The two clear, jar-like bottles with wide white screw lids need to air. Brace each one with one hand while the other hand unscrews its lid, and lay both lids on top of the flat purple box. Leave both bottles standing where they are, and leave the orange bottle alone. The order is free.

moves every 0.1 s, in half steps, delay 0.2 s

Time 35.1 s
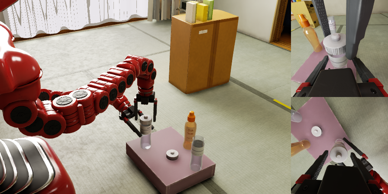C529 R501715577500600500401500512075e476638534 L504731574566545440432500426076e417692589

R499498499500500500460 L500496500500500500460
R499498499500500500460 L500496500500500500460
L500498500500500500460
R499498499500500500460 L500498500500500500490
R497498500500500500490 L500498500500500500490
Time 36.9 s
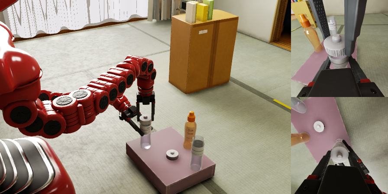C529 R501715577501600500401501484055e476638534 L504731574567545441434500425053e417693587

R499496499500360500500
R500496500500360500500
R500496500500360500500
R500496500500360500500
R500496500501360501500
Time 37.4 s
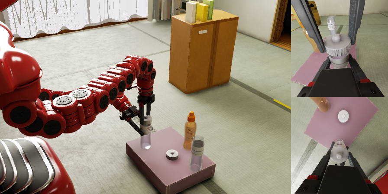C529 R501715576500600500464500407055e476637534 L504731574566546440433500426053e417692589

R501496501501360501500
R501496501501360501500
R500496503501360501500
R500496503501360501500
R497496503501360501500
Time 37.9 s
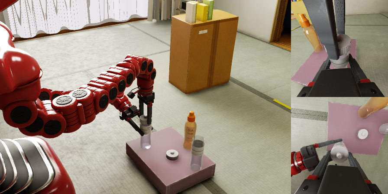C529 R501715576500600499562499422055e476637534 L504731574566545440433499426053e418692589

R497496503501360501500
R497496503501360501500
R497496503501360501500
R497496503503360503500
R497496503500360503500
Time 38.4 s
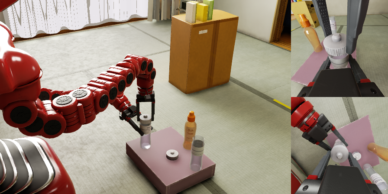C529 R501715576501600499599500515055e476637534 L504731574566545440433499426053e417692589

R496496501500360503500
R494496503500360503500
R496496501500364503500
R496496501500382503500
R494496500500404503500
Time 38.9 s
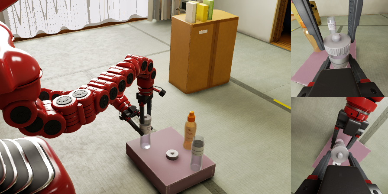C529 R502715576501600499537500593055e476637534 L504731574566545439433499426053e417692589

R494492500501430501500
R496490501501448501500
R496490501501468501500
hold
hold
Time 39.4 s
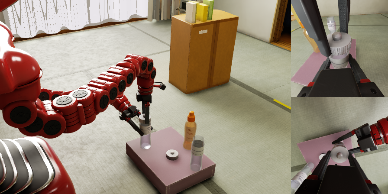C529 R501714576501600500476501597055e476637534 L504731574566545439432500426053e417692589

hold
R497484500
R499472499500502500500 L501500499500500500522
R504452493500506500500
R515444481500512500500 L501500499
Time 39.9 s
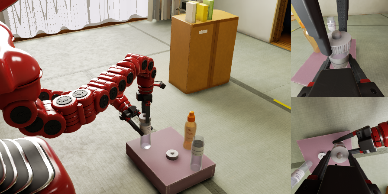C529 R501713576500600500472500596055e477636534 L504731574566545439432500426053e417692589

R543454449500528500500 L501496499501500501500
R566482419499544501500 L497496500
R575524402500558503500e555518424 L490496510
R565560406501564501500 L477498522
R538598426500560500500 L461498537
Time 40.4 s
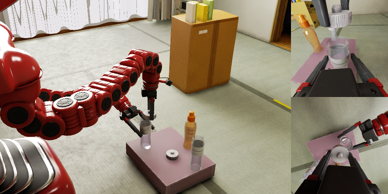C529 R509705567500600500490501599055e481633528 L504731573566545440432500426075e418692589

R514622448500554497500 L446498548
R497640465500548497500 L432494559
R490642469501546499500e499570487 L425488570
R491622478501538499500e501552499 L423474572e449492551
R492598483501528499500e503542503 L428460570
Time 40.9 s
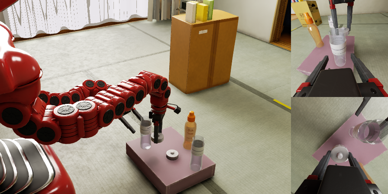C529 R515729554499600499532501595055e487644516 L494731583566546440433500426075e412694591

R495568491 L443460556
R496536496 L459460541
R499512501 L477472525
hold
R500500500
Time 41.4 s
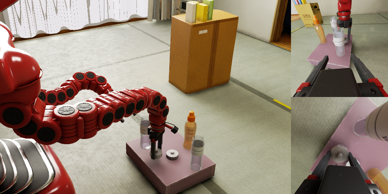C529 R514746551500600499546501589055e487653516 L481724595566546440433500426075e402692600

hold
hold
hold
R499514499
R499530499
R497536500
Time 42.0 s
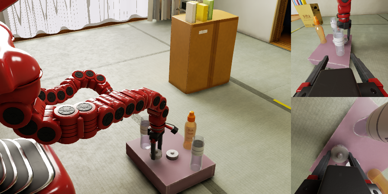C529 R514747551500600499546501589055e487654517 L480723596566545440432500426075e401691602

R499528501
R500516500
R500510497
hold
R499502499500500500520
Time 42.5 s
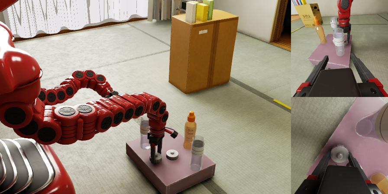C529 R514753551500600499546501589055e486660517 L480723596566545440432500426075e402691602

hold
hold
hold
hold
hold
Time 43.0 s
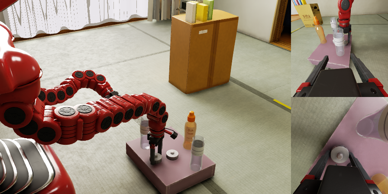C529 R514753551500600500546500589071e486660517 L480723596566545440432500426075e402691602

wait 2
R497484500
R499468501
R500442500
R504420499
R499398499
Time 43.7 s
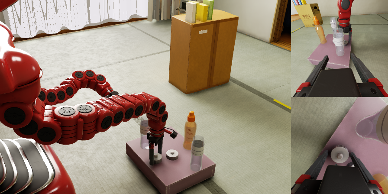C529 R514752551500600499546501589075e486658517 L480723596566545440432500426075e402691602

R493382498
R489368494e491438467
R485362492e490450463
R485366492
R485378492
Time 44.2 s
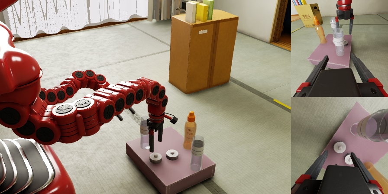C529 R513731551501600500546500589075e486642513 L480723596566545440432500426075e402691602

R488402493
R490428495
R494458497 L500498500
hold
hold
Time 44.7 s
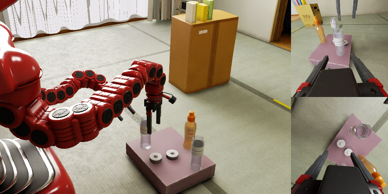C529 R511707549501600500546500589075e484633507 L480723596566545440432500426075e402691602

hold
hold
hold
hold
hold
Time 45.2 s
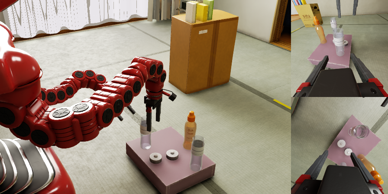C529 R510704549500600500546501589075e484632507 L480723596566545440432500426075e402691602

hold
hold
hold
hold
hold
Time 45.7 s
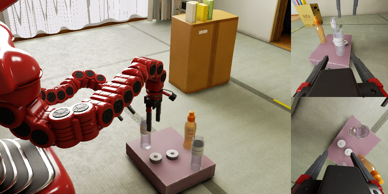C529 R510704549500600499546501589075e484632507 L480723596566545440432500426075e402691602

done
